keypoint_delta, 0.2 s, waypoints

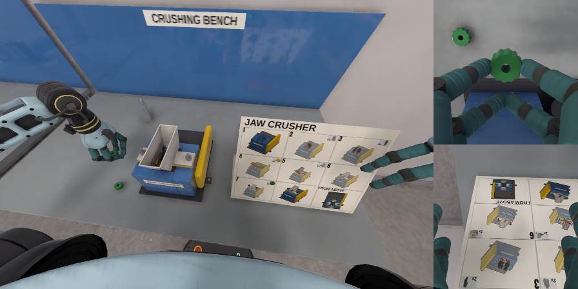R 387 274 124, 0 100 0, -100 0 9, 112, tips 19 -66 131, 19 66 131, -19 66 131, -19 -66 131. L -345 419 279, 1 100 0, 13 0 99, 22, tips 19 19 130, 19 -19 131, -19 -7 127, -19 6 127. Camera 545, 0 79 61, 100 0 0

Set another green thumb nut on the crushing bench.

R500500500500500500500500500t500500500i500500500r500500500 L499592499497499487501500516t500491497i499516494m500503499r500497499
